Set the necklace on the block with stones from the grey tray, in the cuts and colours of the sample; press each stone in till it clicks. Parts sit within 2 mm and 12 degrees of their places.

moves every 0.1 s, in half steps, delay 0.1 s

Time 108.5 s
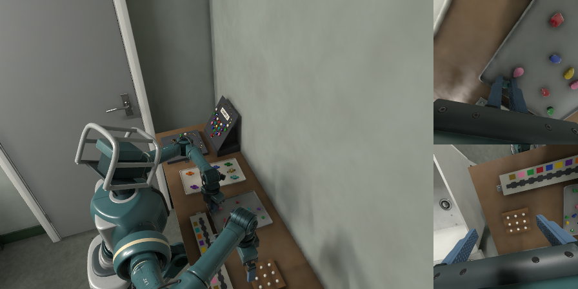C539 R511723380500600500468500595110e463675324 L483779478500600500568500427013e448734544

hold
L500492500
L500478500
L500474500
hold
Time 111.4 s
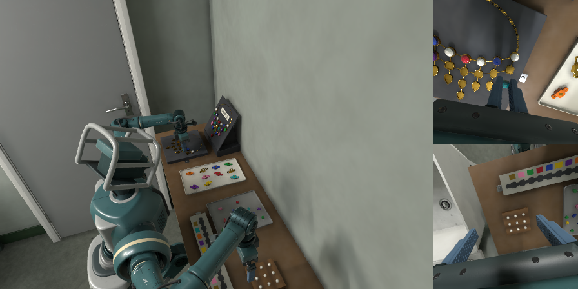C539 R511723380500600500468500595110e463675323 L439768582500600499538499407013e367715561

L458502599503510500500
L462502591501510499500
L471500568
L483500543501504501500
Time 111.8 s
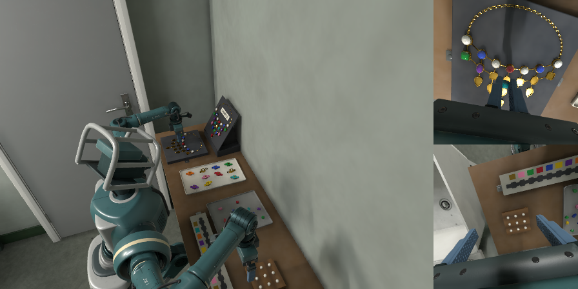C539 R511723380500600500468500595110e463675323 L431768601501600499532499405013e367715561

L494500520
hold
hold
hold
L500512500500502500500
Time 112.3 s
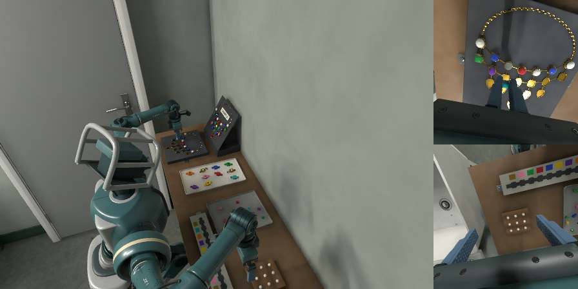C539 R511723380500600500468500595110e463675324 L430768604500600500531500405013e368715561

L500524500
L500526500
L500522500
L500516500
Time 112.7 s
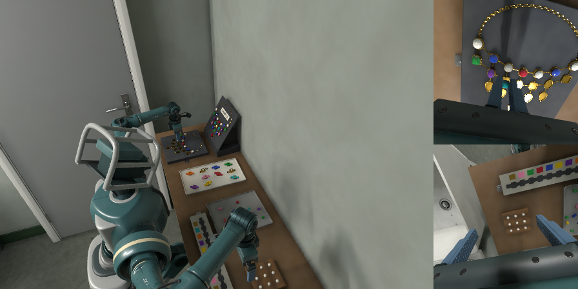C539 R511723380500600500468501595110e463675324 L430772604500600500530500405013e368715561

L500514500
L500510500
L500510500
L500510500
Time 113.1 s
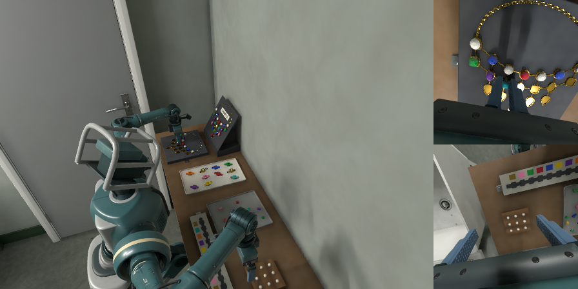C539 R511723380500600500468500595110e463675324 L430774604500600500530500405013e368715561

L500510500499500499500
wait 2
L500504500
L500500500
hold
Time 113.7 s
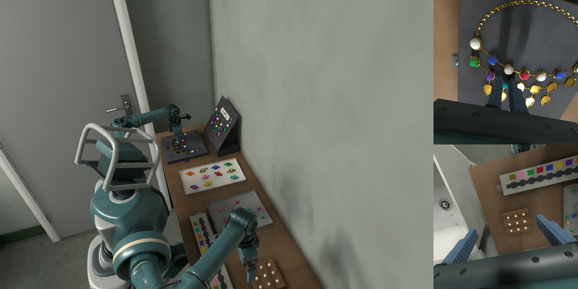C539 R511724380500600500468500595110e463675323 L430774604500600500530500405013e367715561

hold
L500502500
L500504500500500500514
L500504500500500500506
L500504500
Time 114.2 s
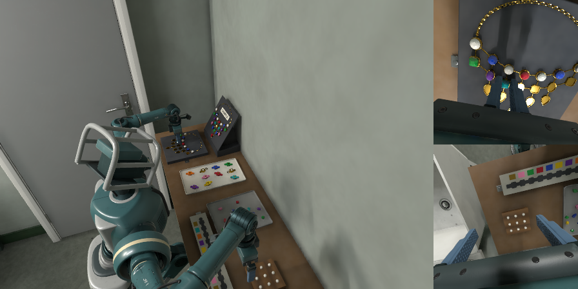C539 R511723380500600500468500595110e463675324 L429774604500600500530500405019e367715561

hold
L500498500
L500484500
L501470499
L507468488
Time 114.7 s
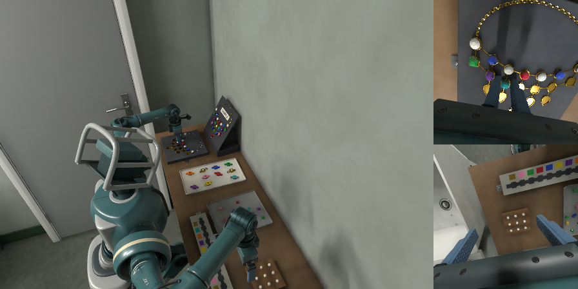C539 R511723380500600500468501595110e463675324 L429773603500600500530500405019e367715561

L516476474
L533486450500502500500
L549494429
L558496416
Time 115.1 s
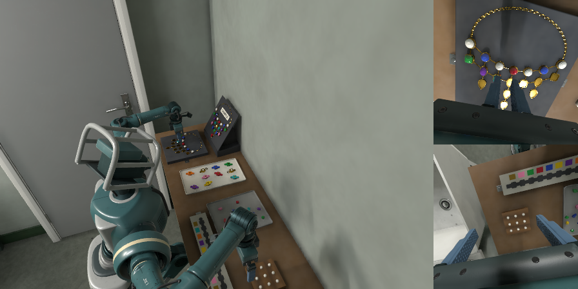C539 R511723380500600500468501595110e463675324 L434768596500600500530500404019e368715561

L561496410
L561498407500502500500
L564500407
L562500409499502501500
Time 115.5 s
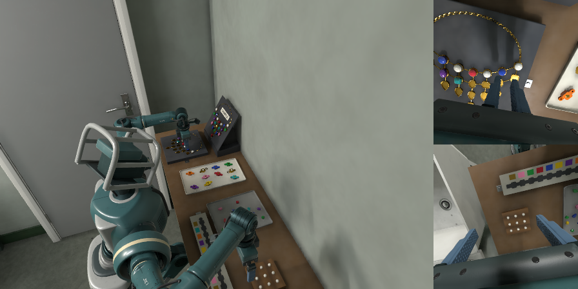C539 R511723380500600500468501595110e463675324 L446768580500600501529501404019e372716563

L562500409e559516516
Re500496500 L564500407e563510512
L563500406499502499500
L564500407
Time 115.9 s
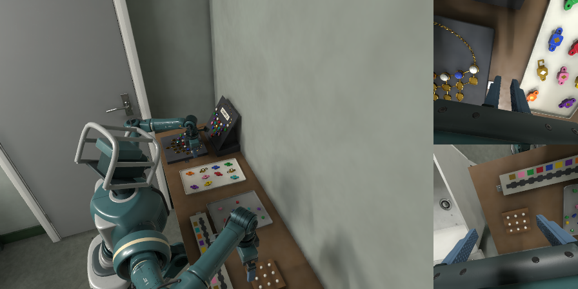C539 R511723380500600500468501595110e463674323 L459768561500600500528500404019e384719566

L561500407500502500500
L562500409500502500500
L562500409
L562500409
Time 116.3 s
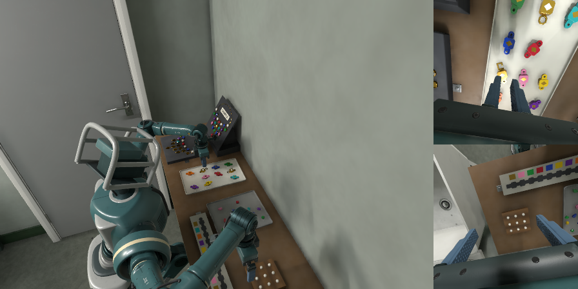C539 R511723380500600500468501595110e463675324 L473768539500600501527501404019e406724566

L562500409499502501500e596510479
L562500409e599504471
L562500409500502500500
L561500407
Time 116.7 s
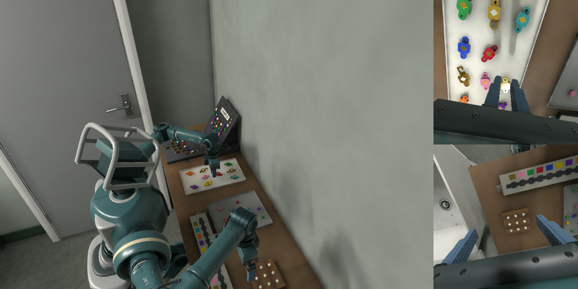C539 R511724380500600500468501595110e463675324 L486768520500600500526500403019e427725559

L561500407499502499500
L562500409
L562500409
L562500409500502500500
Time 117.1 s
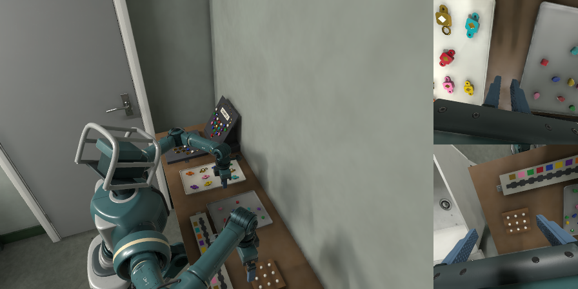C539 R511723380500600500468501595110e463675324 L498768503500600500525500403019e442726551

L561500410
L561500410
L562500409500502497500
L562502409
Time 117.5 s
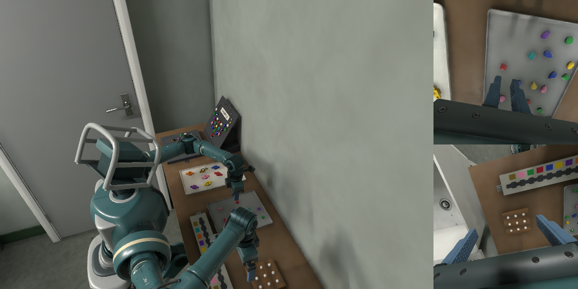C539 R511723380500600499468501595110e463675324 L511768483499600500524500403019e458725535

L561506410
L560510411499502499500
L555512418
L542512439
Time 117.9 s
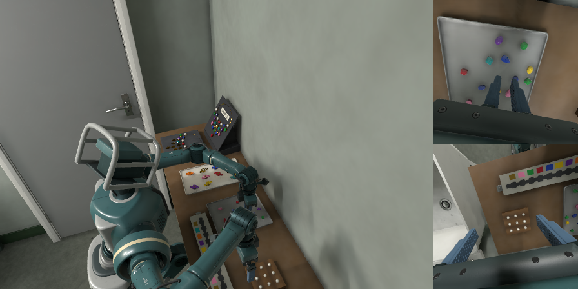C539 R511723380500600499468501595110e463675324 L525769462500600500523500403019e470723510

L528510463
L513506485
hold
hold
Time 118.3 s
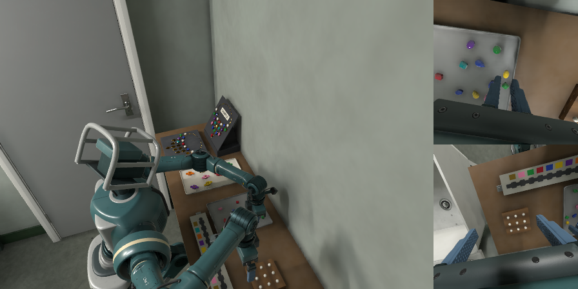C539 R511723380500600500468501595110e463675324 L529771455500600500523500403019e472723503

L501500501
hold
L500502500
L500506500500502500500
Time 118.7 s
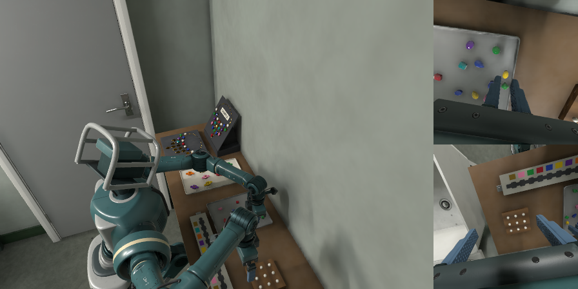C539 R511723380500600500468500595110e463675324 L530771455500600500523500403019e472723503

L500512500
L500518500
L500522500
L500526500
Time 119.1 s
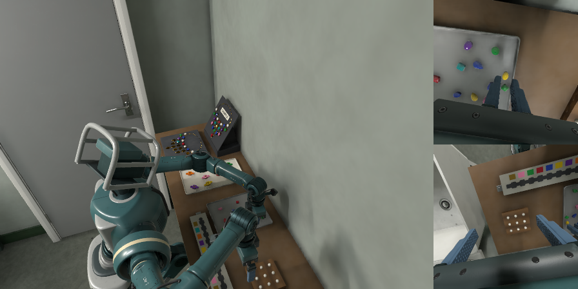C539 R511723380500600500468500595110e463675324 L530773455500600500522500402019e472724503

L501526501
L500518500
L500510500
L497504508
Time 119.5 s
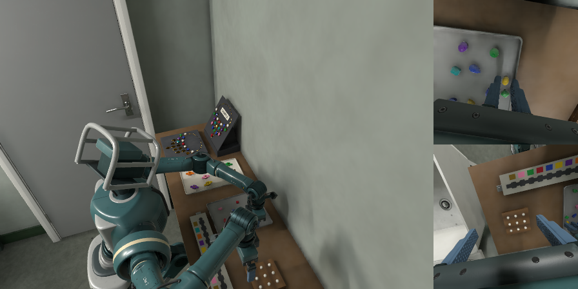C539 R511723380500600500468500595110e463675324 L530778455500600500522500402019e472727503

L495500518
L495498524
L496500523
L498500513
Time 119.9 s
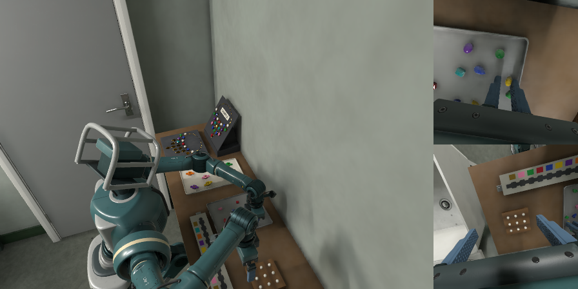C539 R511723380500600500468500595110e463675324 L529778458500600500522500402019e471727506

hold
L500494500
L500486497
L500484494
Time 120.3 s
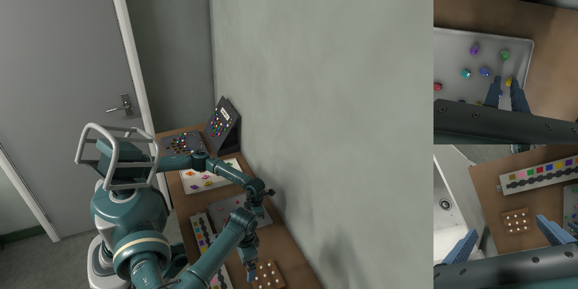C539 R511724380500600500468500595110e463675324 L529777460500600500522500402019e471726508

L500488494
L502488496
L501486499
L501490499
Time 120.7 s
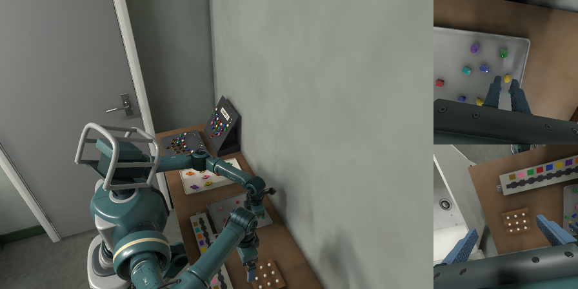C539 R511723380500600500468500595110e463675324 L529774459500600500522500402019e471725507

hold
hold
hold
L501510499
L500520497
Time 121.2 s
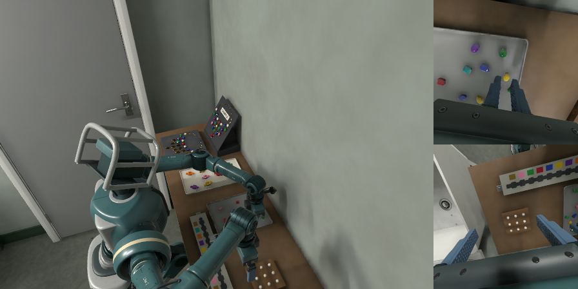C539 R511723380500600500468501595110e463675324 L529774459500600500522500402019e471725507

L500524497
L501522499
L500516500
L500512500
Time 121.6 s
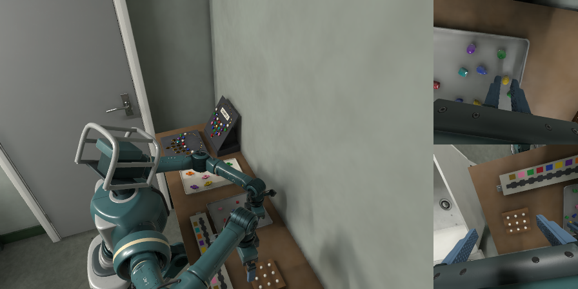C539 R511723380500600500468501595110e463675324 L529778458500600500522500402019e471727506

hold
hold
hold
L500498500500500500481
hold
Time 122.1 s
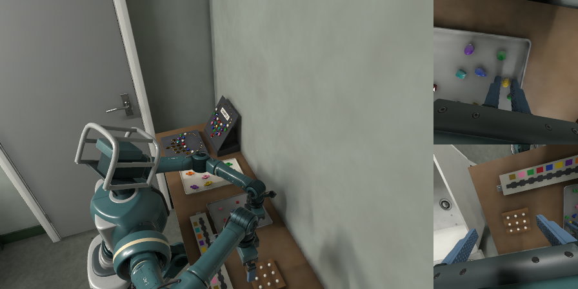C539 R511723380500600500468501595110e463675324 L529779458500600500522500402019e471727506

L500500500
hold
L500492500
L500478500
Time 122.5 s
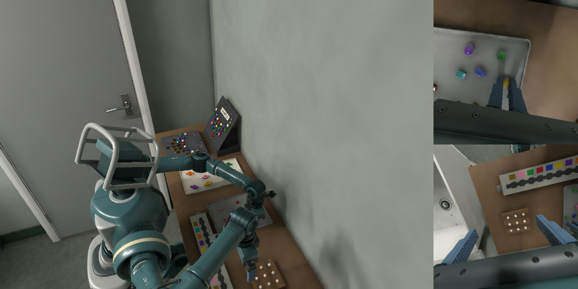C539 R511723380500600500468500595110e463675324 L529779458500600500522500402012e471727506

L499474499
L499486499501498501500
L500498500
L501502501500500500500
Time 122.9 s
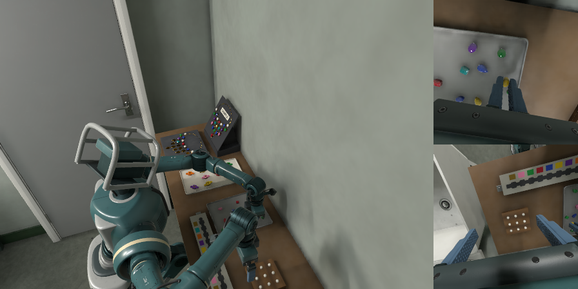C539 R511723380500600500468501595110e463675324 L529775458500600500523500403012e471725506

hold
hold
L491480511
L481464526
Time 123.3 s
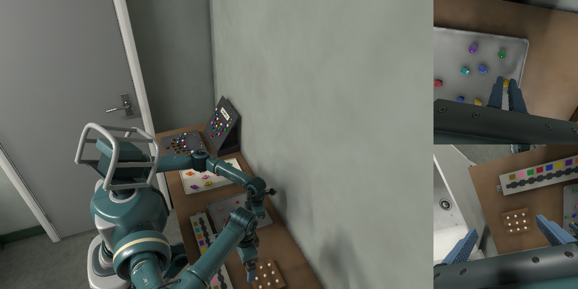C539 R511723380500600500468500595110e463675324 L529775459500600500522500402012e471725507

L463462551
L448474570499498501500
L438484586
L435492591
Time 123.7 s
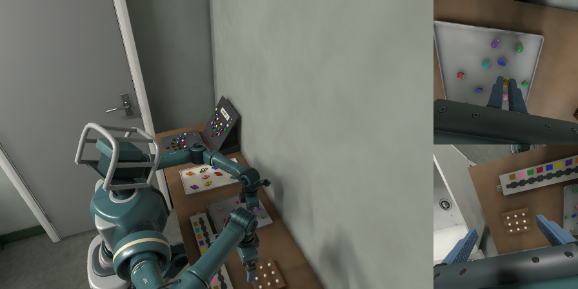C539 R511724380500600500468500595110e463675324 L522769468501600500523500403012e467723519

L433496593501498501500
L433500593
L433502590500498503500
L435502591
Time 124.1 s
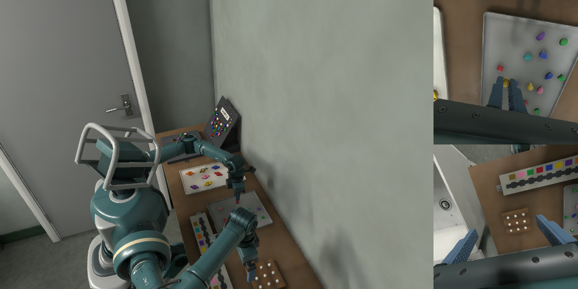C539 R511723380500600500468500595110e463675324 L507767489501600500524500403012e451725543

L433500593
L433500593500498500500
L433500590
L435502591501498501500
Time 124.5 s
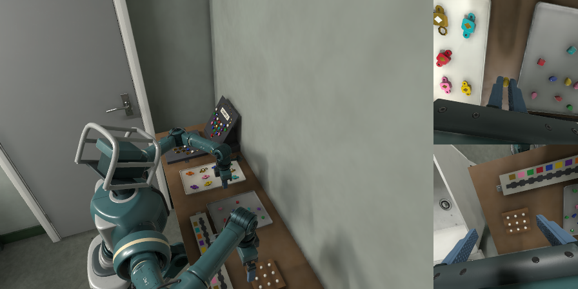C539 R511723380500600500468500595110e463675324 L495767506500600500525500403012e438725554

L435502591
L433500593501498501500
L435500591500498500500
L436500590
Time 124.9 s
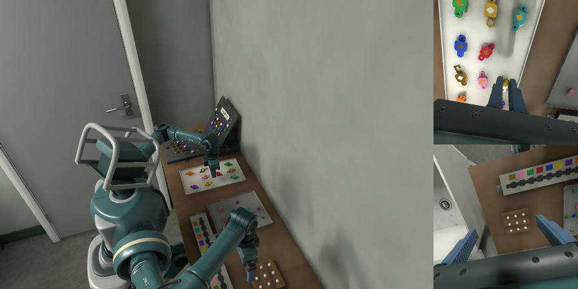C539 R511723380500600500468500595110e463675324 L479767527500600500526500404012e412724565

L435500591500498500500
L432500591
L433500590501498501500
L435500591501498501500
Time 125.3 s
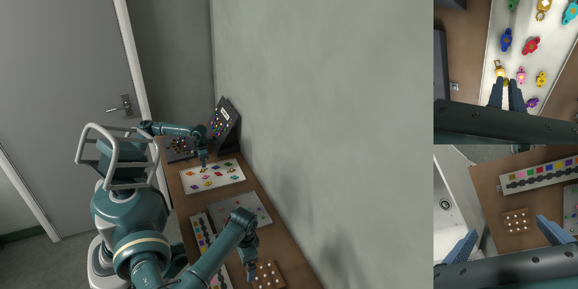C539 R511723380500600500468500595110e463675324 L467768544501600500527500404012e396722566

L435500591
L435500591500498500500
L435500591
L435500591500498500500
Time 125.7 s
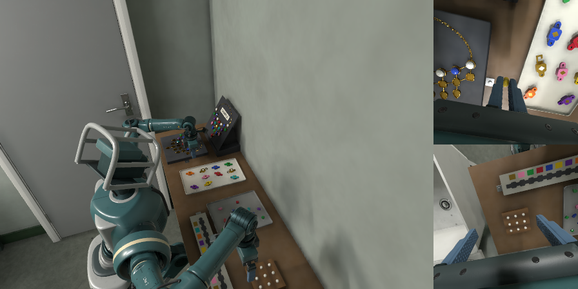C539 R511723380500600500468500595110e463675324 L452768565500600500529500404012e375717564

L433500593
L436502590500498500500
L436502587
L442502579501498501500e475496491
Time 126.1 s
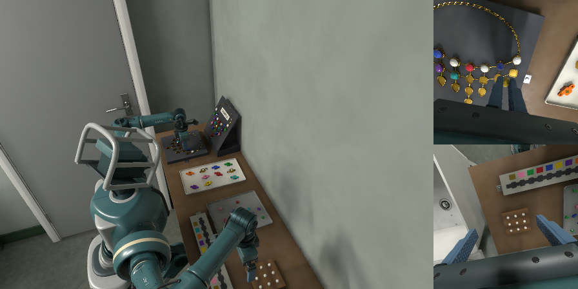C539 R511723380500600500468500595110e463675324 L438768584500600499530499405012e366714561

L457502559e486502494
L473500539
L487500518
hold
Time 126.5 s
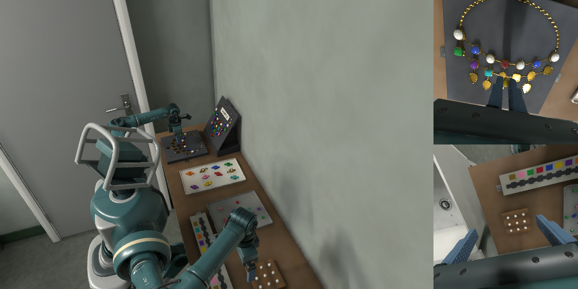C539 R511724380500600500468500595110e463675324 L430768596500600500530500405012e364714560

L500500500501498499500
hold
L501500499500500500500
hold
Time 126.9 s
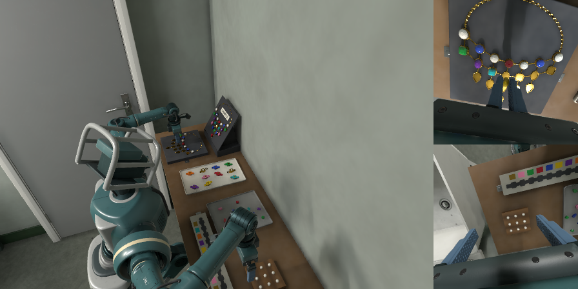C539 R511723380500600500468500595110e463675324 L430768596500600500531500405012e364714560

L500502500
L499512501
L499524501
L500526500
